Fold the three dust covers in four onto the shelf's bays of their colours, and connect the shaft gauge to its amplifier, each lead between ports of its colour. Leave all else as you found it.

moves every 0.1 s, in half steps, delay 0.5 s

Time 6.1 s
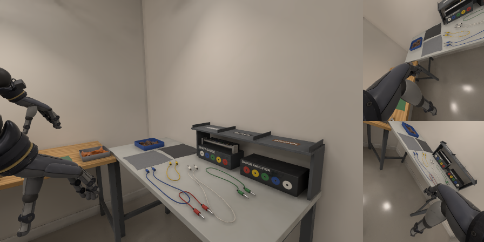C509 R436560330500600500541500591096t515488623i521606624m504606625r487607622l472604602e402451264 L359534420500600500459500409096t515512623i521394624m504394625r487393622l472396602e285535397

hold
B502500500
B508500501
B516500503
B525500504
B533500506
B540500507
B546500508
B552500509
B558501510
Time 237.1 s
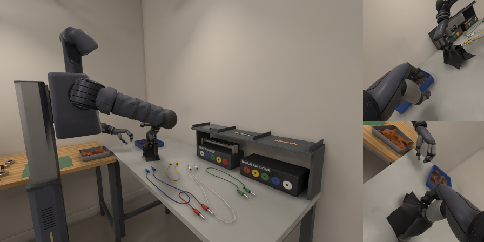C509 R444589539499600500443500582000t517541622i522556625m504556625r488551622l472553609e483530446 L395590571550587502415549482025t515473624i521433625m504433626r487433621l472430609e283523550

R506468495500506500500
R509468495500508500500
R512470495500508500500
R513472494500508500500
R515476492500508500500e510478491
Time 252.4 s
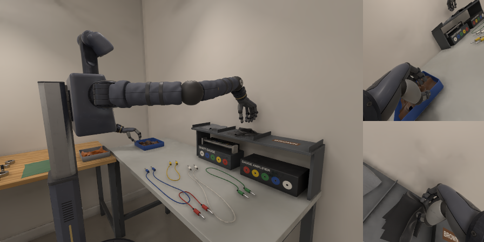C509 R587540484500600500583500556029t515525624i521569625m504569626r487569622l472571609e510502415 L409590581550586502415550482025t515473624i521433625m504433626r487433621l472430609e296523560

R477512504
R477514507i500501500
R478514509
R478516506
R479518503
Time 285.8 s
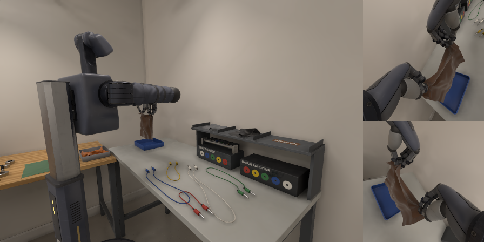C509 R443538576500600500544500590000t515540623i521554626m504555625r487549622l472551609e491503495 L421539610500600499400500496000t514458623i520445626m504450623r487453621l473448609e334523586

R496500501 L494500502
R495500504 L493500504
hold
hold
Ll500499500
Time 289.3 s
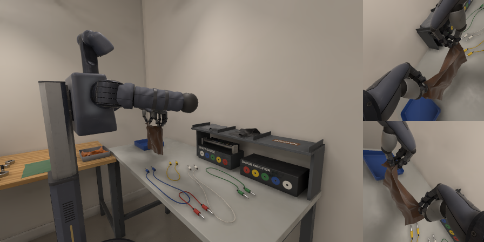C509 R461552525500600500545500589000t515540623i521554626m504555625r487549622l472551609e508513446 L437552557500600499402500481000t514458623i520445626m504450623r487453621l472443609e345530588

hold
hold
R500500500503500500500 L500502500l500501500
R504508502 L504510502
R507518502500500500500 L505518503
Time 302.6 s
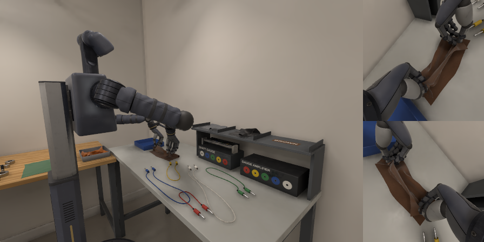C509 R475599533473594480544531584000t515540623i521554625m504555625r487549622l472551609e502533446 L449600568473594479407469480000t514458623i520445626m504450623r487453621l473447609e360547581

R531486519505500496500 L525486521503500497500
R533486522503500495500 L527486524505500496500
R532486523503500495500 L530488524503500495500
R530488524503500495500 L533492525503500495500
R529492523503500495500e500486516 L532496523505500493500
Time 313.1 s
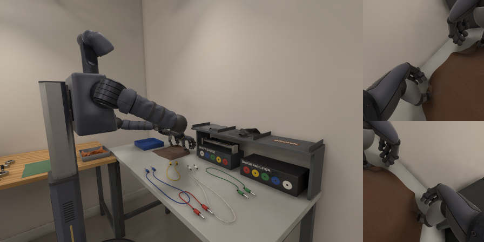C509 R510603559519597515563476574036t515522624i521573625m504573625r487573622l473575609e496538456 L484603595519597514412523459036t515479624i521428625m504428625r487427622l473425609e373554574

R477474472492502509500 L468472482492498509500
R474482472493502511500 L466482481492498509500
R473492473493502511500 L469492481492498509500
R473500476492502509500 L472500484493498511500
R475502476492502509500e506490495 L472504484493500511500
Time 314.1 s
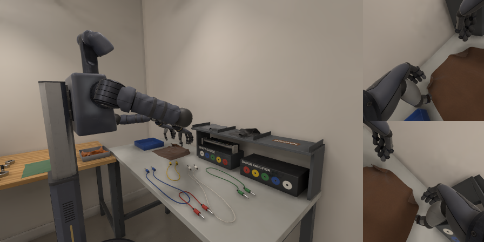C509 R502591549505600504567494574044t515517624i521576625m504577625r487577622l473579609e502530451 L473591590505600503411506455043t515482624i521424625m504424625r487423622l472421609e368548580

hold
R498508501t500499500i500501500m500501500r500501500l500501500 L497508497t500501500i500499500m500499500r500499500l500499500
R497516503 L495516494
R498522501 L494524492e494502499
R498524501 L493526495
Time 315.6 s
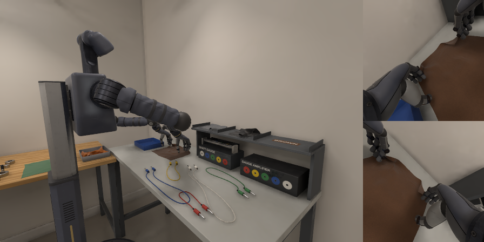C509 R498604547500600500568500573046t515516624i521577625m504577625r487578622l473579609e499536451 L466604586500600500411500454045t515483624i521423625m504423625r487422622l472421609e364552578

hold
Rt502500500
Lt500501500
Rm501500501
Rt502504500i500496500m501496500r500495500l500495500 Lt500496500i500504500m500504500r500505500l500503500
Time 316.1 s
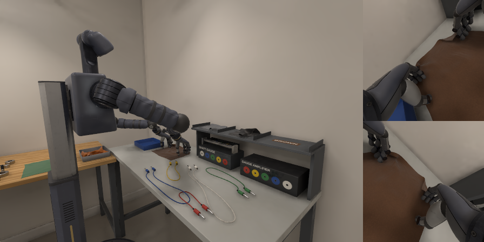C509 R498608547500600500568500574046t514516624i521577625m504577625r487578622l473579609e498537452 L466608585500600500411500454045t515483624i521423625m504423625r487422622l472421609e364553576

Rt501512500i500489500m500489500r500487500l500487500 Lt500488500i500512500m500512500r500513500l500511500
Ri500489500m500488500r500487500l500487500 Li500512500m500512500r500513500l500511500
Rt500511500i500489500m500489500r500494499l500495500 Lt501489500i500511500m500511500r500506500l500511500
Rt500508500i500496500m500495500r500496499l500496500 Lt501497499i500502499m500501499r500505499
Rt500503500i500496500m500497500 Lt501492498i500504499m500502499r500505500l500506500
Rt500503500 L501506502t501490498i500505499m500502500r500506500l500505500
Rt501503499r500494500l500495500 Lm500503500
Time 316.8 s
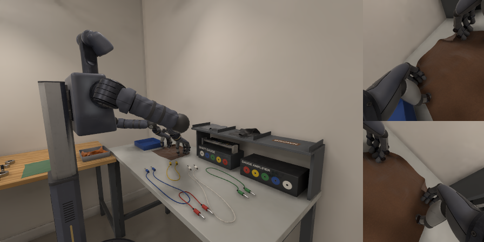C509 R497608547500600500568500574029t515524624i521568625m504568625r487567622l472568609e498537452 L466608585500600500411500454027t514475624i521433625m504432625r487433622l472430609e364553576

Rt501508498i500496499m500498499l500495500 Lt501492498i499505499m500503500
Rt502514496i500493498m500496499r500495500l500495500 Lt501489496i499507498m500504499r500502500l501502500
Rt502515495i499492497m500495498 Lt501490496m500504499r500503500
Rt501511496m500496499 Li500505498l500502500
Ri500495499r500499500l500499500 Li500505499m501503500
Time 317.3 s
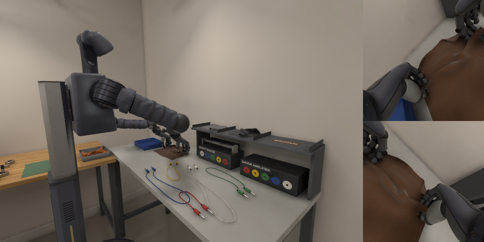C509 R497608547500600500568500574017t515530624i521562625m504562625r487562621l472563609e498537452 L466608585500600500411500454008t516463623i521441624m504438624r487441622l472439610e364553576

Rm500498500r500499500 Lt500493498i500506499l500501500
Rt500507498i500495499r500498500l500499500 Lr500501500l500501500
Ri500494498m500498500l500498500 Lt500491497i500507498m500503499r500502500l500502500
Rt501508498m500498500r500498500 Lm500504499l500502500
R502502499r500498500l501498500 L498502501t500490497i500508498r500502500
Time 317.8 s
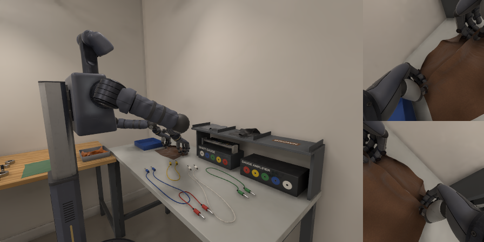C509 R498608547500600501568499574000t516542621i521556624m504557623r487556621l472558609e498538452 L466608585500600500411500454000t517458621i521443624m504442624r487444622l472442610e364553576

R502498499t500508497i499493498m500498499 L498496501l500501500
R502492499t500509497i499492498m500497499r500498500l500498500 L500490500i499509497r500502500l500501500
R502486499 L500484500t500489496m500505499l500502500
R502480499 L499480498i499510496r500502500
R500480500i499491497m500497500r500499500l500499500 L497480500t500488495m500504498
R500482500t501510496 L500482500m500504498l500501500
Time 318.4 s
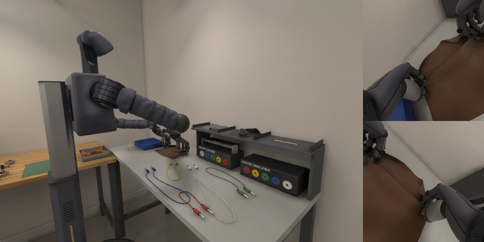C509 R498608547500600500568500573000t516543621i521556624m504555624r487553621l473555609e498537452 L466608586500600500411500454000t517458622i521444625m504443625r487447622l472444610e364553577

R500486500r500499500l500499500 L502486499
R502490499t501511496i500490497m500497499r500499500l500499500 L502490499
R502494499r500499500l500499500
Rt501512496r500499500l500499500
Ri499490496r500498500l501498500
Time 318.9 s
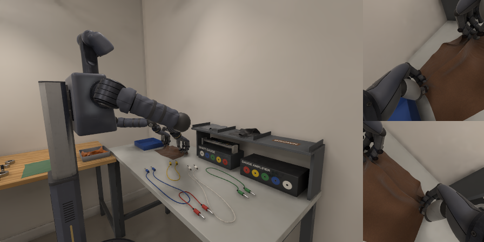C509 R498604547500600500568500573000t516543622i520556625m504553624r487551621l472553609e499536451 L466603585500600500411500454000t516458622i520443625m504444625r487449622l472446610e363551578

Ri499489496m501497499
Rt501513495
hold
Rm500496498
R500498500 L499498498
R497488500 L499486498
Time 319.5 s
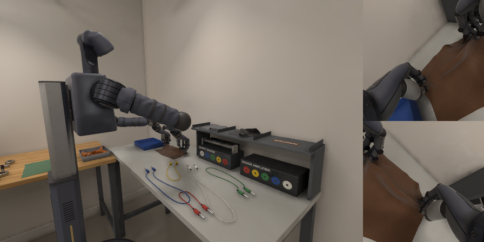C509 R498602547500600500568500573000t516543622i521556626m504552624r487549621l472551609e500535451 L466602585500600500411500454000t516458622i520443625m504444625r487449622l472447610e363551578

R496476498 L499474498
R496468498 L499468498
R497466497 L499468498
R495464497 L499466498
R493466495e510478497 L497464497
R493466495 L495462497
R494466492 L493464498
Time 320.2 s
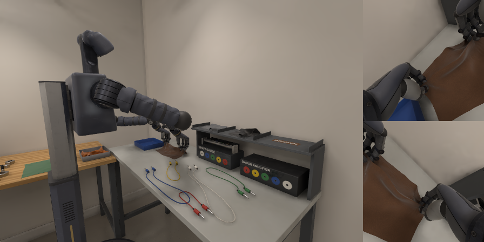C509 R498598546500600500568500573000t516543623i521556626m504552625r487549621l473551609e500533451 L466598585500600500411500454000t516458622i520443625m504444625r487449622l472447610e363550579

R490464490 L489466496
R488464489 L487466493
R483464485 L483464488
R478464482 L480462485
R472464479 L475464482e483482511
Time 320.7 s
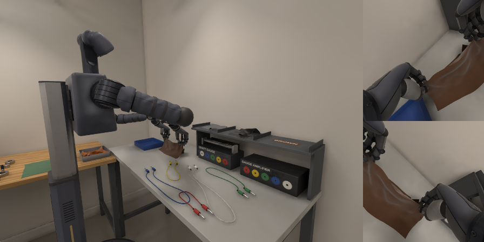C509 R496589545500600500568500573000t516543623i521556626m504552625r487549621l473551609e503529449 L465588584500600500411500454000t516458622i520443625m504444625r487449622l472447610e363547581

R470466476 L471468477
R468474477 L470476476
R467482478e505490496 L468484477
R465490477498500501500 L470492478497500503500
R467494475497500503500 L470498478495500504500
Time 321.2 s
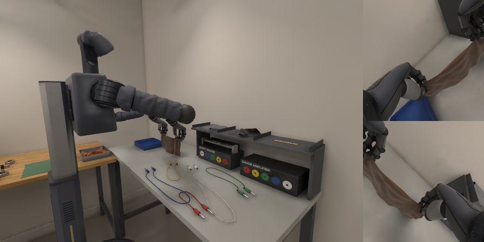C509 R492580542500600500568500573000t516543623i521556626m504552625r487549621l473551609e504526448 L461579582500600500411500454000t516458622i520443625m504444625r487449622l472447610e360544583

R469498474497500505500 L471498477497500505500
R469500474497500505500 L473498476497500505500
R467502472495500504500 L471500474497500505500
R467502475495500504500 L468502477497500505500
R468502477497500505500 L468500477
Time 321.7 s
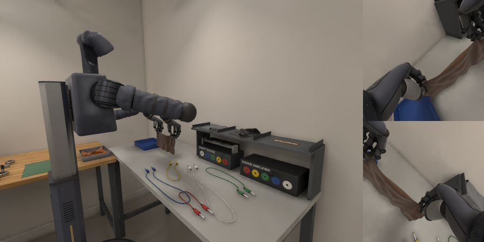C509 R483575535500600500568500573000t516543623i521556626m504552625r487549621l473551609e506524446 L453575576500600499411499454000t516458622i520443625m504444625r487449622l472447610e354542584

R468502480497500505500e500500500 L469498474498500504500
R468502477497500505500 L469500474497500505500
R470500476495500504500 L470502476495502504500
R470500476495500504500 L468502477495502504500
R468500480 L468500477497500505500
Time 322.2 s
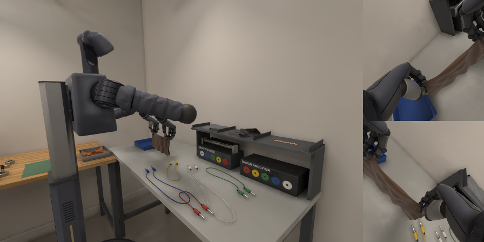C509 R473575528495600497568506573000t516543623i521556626m504552625r487549621l473551609e505526444 L444575569495600496411494454000t516458622i520443625m504444625r487449622l472447610e348541584

R470502478498500504500 L471500477
R471502477497500505500 L471500477498500504500
R472500479 L471502477
R475500482497498503500 L476500481497500503500
R486500489 L486500489
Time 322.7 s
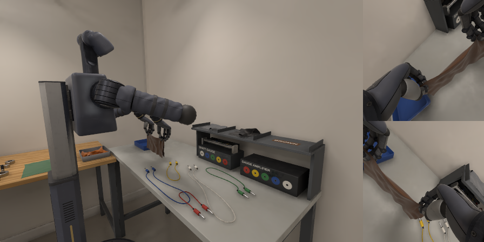C509 R466575522492599494568510573000t516543623i521556626m504552625r487549621l473551609e505526444 L436575562492599493411490455000t516458622i520443625m504444625r487449622l472447610e344540584

hold
hold
hold
hold
hold
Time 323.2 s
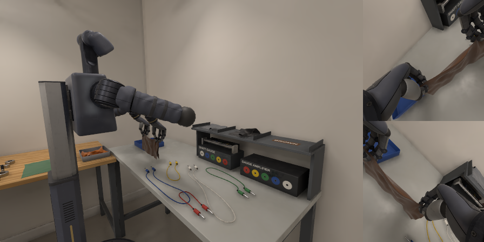C509 R458575516489599491567514573000t516543623i521556626m504552625r487549621l473551609e504529444 L428575557489599491412487455000t516458622i520443625m504444625r487449622l472447610e339538583

hold
hold
R500500500
hold
hold
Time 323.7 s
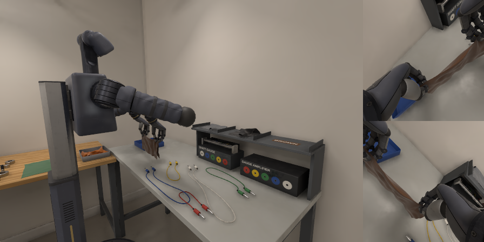C509 R458575516489599491567514573000t516543623i521556626m504552625r487549621l473551609e504529445 L428575557489599491412486455000t516458622i520443625m504444625r487449622l472447610e339538583

hold
hold
hold
hold
hold
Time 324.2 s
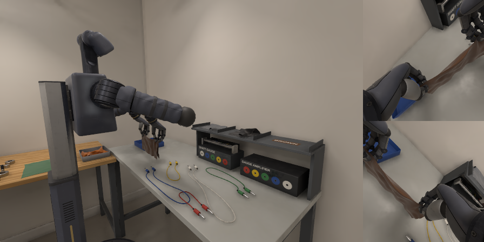C509 R458575516489599491567514573000t516543623i521556626m504552625r487549621l473551609e504529445 L428575557489599491412486455000t516458622i520443625m504444625r487449622l472447610e339538583

hold
R497500497498502504500e503494500 L497500497497500505500
R496502495495502509500 L495502497493500511500e511494507
R497504497492500512500 L496504498492500512500
R497504497490498513500 L496504501490500513500
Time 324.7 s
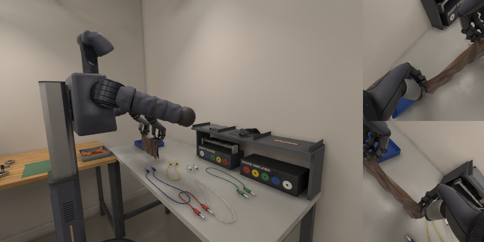C509 R458575516489599491567514573000t516543623i521556626m504552625r487549621l473551609e504529445 L428575557489599491412486455000t516458622i520443625m504444625r487449622l472447610e339538583

R495502497489500514500 L495504497489500514500
R495502497489500514500 L495502497489500514500
R492504496487500516500 L493504495489500514500
R493506495487500516500 L492506496487500516500
R493506495488500517500 L493506495488500517500
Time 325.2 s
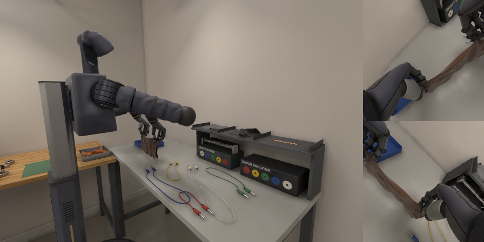C509 R457576516482598487566522572000t516543623i521556626m504552625r487549621l473551609e505528444 L427576556482597486413478456000t516458622i520443625m504444625r487449622l472447610e341538584

R495506494488500517500 L495504497488500517500
R496504495489500514500 L496504495489500514500
R496504495489500514500 L495504497489500514500
R495504497489500514500 L493506495489500514500
R493504495490500513500 L495506494490500513500
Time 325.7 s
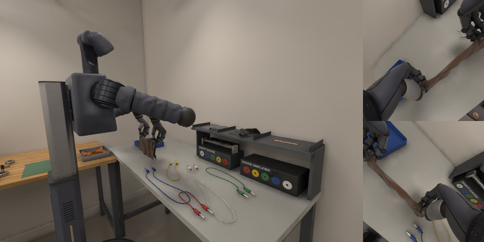C509 R455577514467591475561541568000t516543623i521556626m504552625r487549621l473551609e504529444 L425577554467591475418459459000t516458622i520443625m504444625r487449622l472447610e346539585

R495504497492500512500 L496504495492500512500
R497504497493500511500 L497500497492500512500
R499502498495500507500
hold
hold
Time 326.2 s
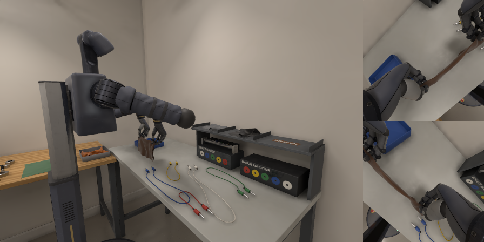C509 R453578512455583466554555563000t516543623i521556626m504552625r487549621l473551609e504531444 L423578553456583465425445465000t516458622i520443625m504444625r487449622l472447610e350540585

hold
hold
hold
R503504503502500499500 L504506502502500499500
R507510505502500496500 L507514505502500496500
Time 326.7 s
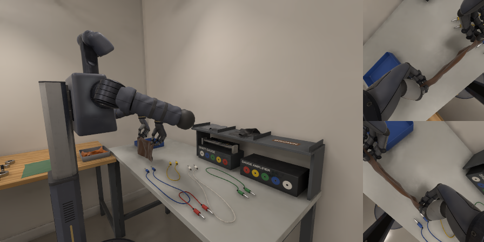C509 R452578512451579463551560561000t516543623i521556626m504552625r487549621l473551609e503531444 L422578552451579462428439467000t516458622i520443625m504444625r487449622l472447610e352540585

R509514508503500495500 L508516506503500495500
R509514508505500493500 L509514508505500493500
R512514508505500493500 L512512508505500493500
R512514508505500493500 L513512510505500493500
R515512509506500495500 L516512510505500493500
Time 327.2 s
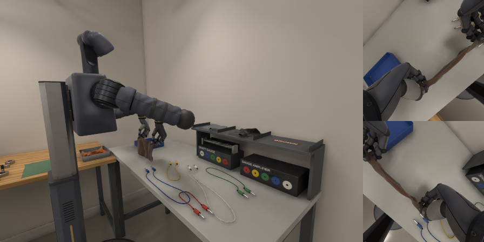C509 R453579513452580464552559561000t516543623i521556626m504552625r487549621l473551609e503532444 L423579553452580463427441466000t516458622i520443625m504444625r487449622l472447610e352541585

R516512510505500496500 L517512512
R517512512502500496500 L516512513503500497500
R519510513502500496500 L517512515505500496500
R520510515503500497500 L519512513503500495500
R521510514503500497500 L520510512502500496500
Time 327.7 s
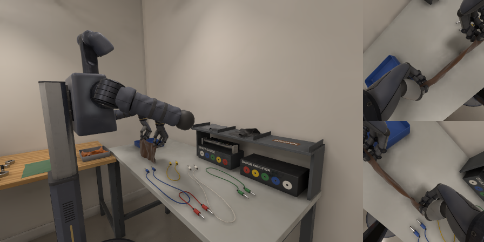C509 R457583515457584467555553564000t516543623i521556626m504552625r487549621l473551609e503533444 L427583556457584467424447464000t516458622i520443625m504444625r487449622l472447610e352542584

R521510514503500495500e503494503 L520510512503500497500
R521510514 L520510515505500496500
R520512515503500497500 L520512515
R520514515503500497500 L518512516502500496500
R517514515 L517512515
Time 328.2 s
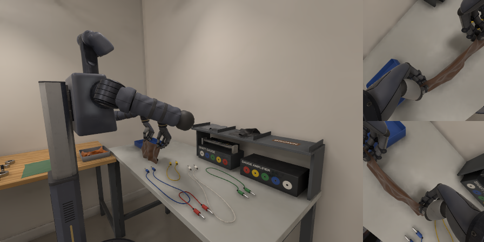C509 R462586519459586469557550565000t516543623i521556626m504552625r487549621l473551609e503533444 L432586559460586469422450463000t516458622i520443625m504444625r487449622l472447610e354543583

R517514515 L517512515
R518516516502500499500 L519516513
R518516516 L520518515502500499500
R519518513 L520520515
R517520512500502497500 L519520513
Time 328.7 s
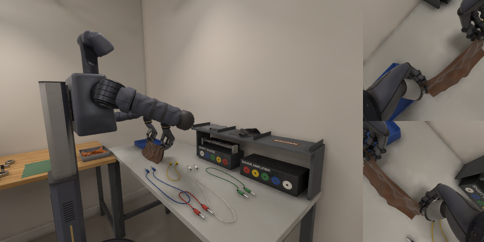C509 R467590523462588471558547566000t516543623i521556626m504552625r487549621l473551609e503533445 L437590563462588471421453462000t516458622i520443625m504444625r487449622l472447610e357544583

R514518511 L516518510
R514516511502500499500 L516516510
R516516513 L514514511
R517516515 L516514513502500499500
R516514513 L516516513
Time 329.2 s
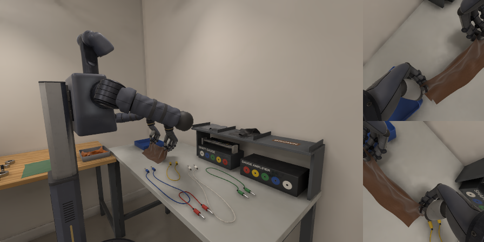C509 R472594527462588472559546566000t516543623i521556626m504552625r487549621l473551609e501534447 L442595567462588471420453462000t516458622i520443625m504444625r487449622l472447610e361546582

R513514510 L514518511
R510516510 L513518510
R512518508 L515516509
R512518508 L513516510
R512516506 L512516508
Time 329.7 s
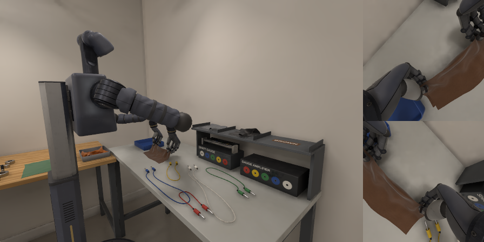C509 R477599530463588472559546567000t516543623i521556626m504552625r487549621l473551609e500536449 L446599571463588472420454461000t516458622i520443625m504444625r487449622l472447610e364547581

R511512507 L511514507
R508510506 L509510505
L505506503
hold
hold
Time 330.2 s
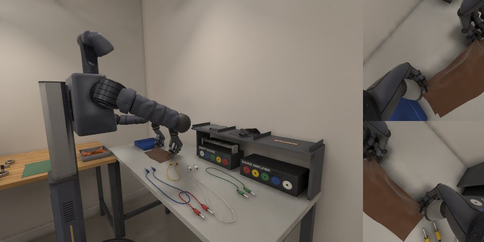C509 R480603533463588472559546567000t516543623i521556626m504552625r487549621l473551609e499537451 L450603573463588472420454461000t516458622i520443625m504444625r487449622l472447610e368549579

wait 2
R503500500
Rt501510496i499490497m500498499r500501501l499501500 L500500500t500490496i500509497m500503498r500499500l500499500
R503500500t500500499i500499498m500505500r500508501l499506501 Lt499500500i500501499m500497500r500493500l500494500
R501500502t499488501i500508499m500512500r500513500l499513501 L501500502t499512502i500492500m500491501r501490500l500486500
Rt499484502i500512500m500513501r500516500l499516500 Lt499516502i500490500m500489500r500486500l501490500
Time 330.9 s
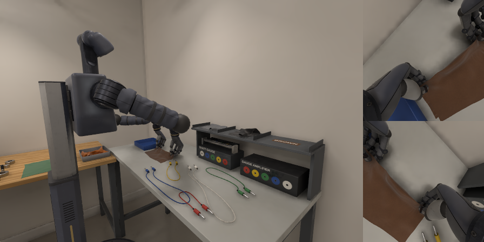C509 R481604534463589472559546567000t516543623i521556626m504552625r487549621l473551609e498538451 L451605574463588472420454461000t516458622i520443625m504444625r487449622l472447610e369549579

Rt499484502i500511501m500510501l501512499 Lt499515501i500490500m500492500r500489500l501492500
Rt500492501r500507500l501507499 Lt499507500i500495500l500494500
Ri500501500 Lt500502500
hold
hold
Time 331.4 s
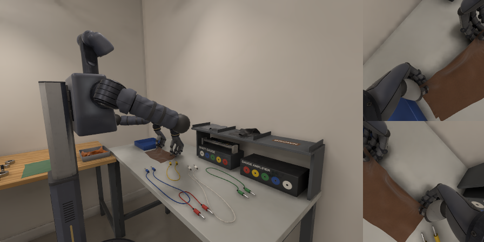C509 R481605534463589472559546567007t515537623i521559625m504560625r487558622l472560610e498538451 L451605574463588472420454461009t516464623i521440625m504438625r488441622l472437610e369549579

R503500500
Rt500501500 L501500502
R503500500
hold
hold
R500500500
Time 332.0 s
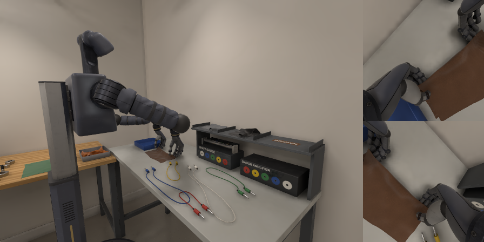C509 R482605534463589472559546567026t515526624i521567626m504567626r487568622l472570609e498538452 L452605574463588472420454461026t515474624i521432625m504433625r487432622l472430610e369549579

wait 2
R502480506502496499500t500499500i500501500m500501500r500501500l500501500e507482502 L504480505500500497500
R505460509506494498500t500490500i500509500m500509500r500509500l500510500 L507462512503500495500
R508452509509492495500t500482500i500518500m500518500r501515500l500518500 L507452515505500493500
R506458508509490495500t500476500i500524500m500518501r501521500l499522498 L503452513506500492500
R501466507509486495500t500479500i500520500m500520500r500517500l500518496 L496456514506500492500
R494472505512480496500r500514499 L487462513506500492500
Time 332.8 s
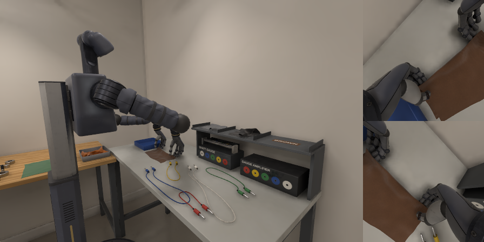C509 R482605534463589472559546567026t515526624i521567626m504567626r487568622l472570609e499536452 L452605574463588472420454461026t515474624i521432625m504433625r487432622l472430610e369549579

R488476504513474497500m500508499 L476462515507502489500
R483478504513472497500l501500500 L467462514507502489500
R477482506513472497500r500501500 L457464514507502489500
R475486507515472496500 L453464515507502489500e435470515
R472488507515472496500l499501500 L447466517507502489500
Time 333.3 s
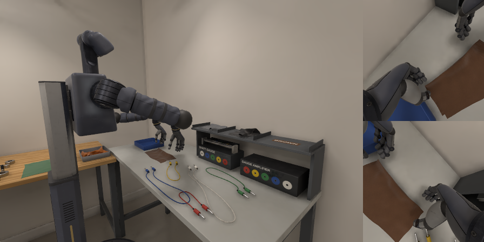C509 R483594537469592476553538576078t515500625i521595626m504592626r488592622l472596607e501532450 L453593578469592476417462459026t515474624i521432625m504433625r487432622l472430610e366544582

R471490506515470496500l499501500 L444468517507502489500
R471490506515470496500 L443472515507502489500
R471492506514470499500 L445476511507500489500
R472494507513468497500 L449480508508500488500
R475496507513468497500 L453482505508502488500
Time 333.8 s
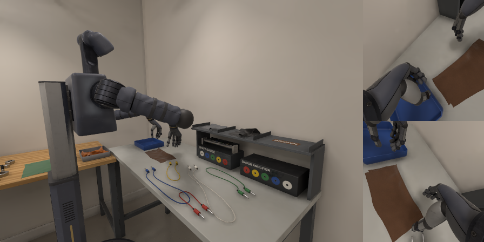C509 R478589539479596481532525591085t515497625i521596626m504597625r488597621l473597606e503532447 L443583583479596484413474458026t515474624i521432625m504433625r487432622l472430610e349538586

R475498507512468496500e501496502 L456484500508502488500
R475502507510468497500e501494504 L457486494508500488500
R476500509509468495500 L458488493507500487500
R478502508509470495500 L458488493506500488500
R478504508507470496500 L460490492506500488500
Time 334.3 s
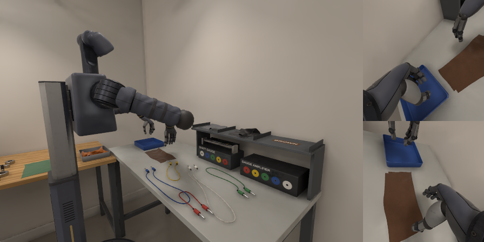C509 R472587540485598488508513599085t515497625i521596626m504597625r488597621l472598606e503532446 L430577586488599490411485457026t515474624i521432625m504433625r487432622l472430610e333530585

R478506508509472498500 L461492490507498489500
R478506508509472498500 L463494489507500489500
R478508508507472496500 L464494491507500489500
R478510508507474496500 L466496489507500489500
R479510509507476496500 L469498487505500491500
